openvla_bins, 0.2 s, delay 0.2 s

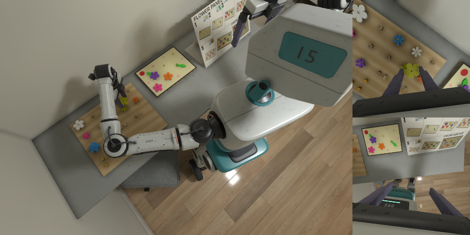R 288 -316 708, 2 35 94, 90 -41 13, 128. L -287 -89 966, 1 36 93, 13 -93 35, 53. Base. Camera 930, -2 -35 -94

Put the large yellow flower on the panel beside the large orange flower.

128 128 128 128 128 128 255 151 102 137 127 128 129 88 128 128 128
